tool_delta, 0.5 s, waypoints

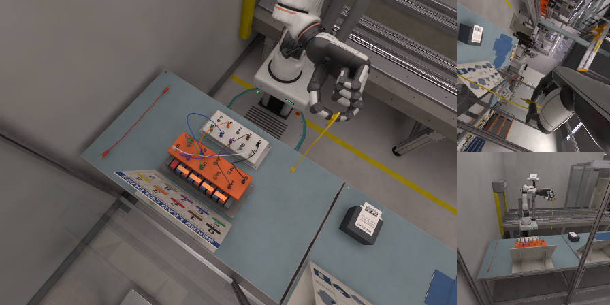R 277 522 279, -14 23 -96, 99 -1 -15, 0, tips 26 52 155, 28 78 157, 9 64 89, -15 61 79, -31 60 72. Base. Camera 1113, 5 94 35, 100 -5 0

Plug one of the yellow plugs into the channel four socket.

R470379431501500500500t502518490i502483490m500500500r500500500l501500500
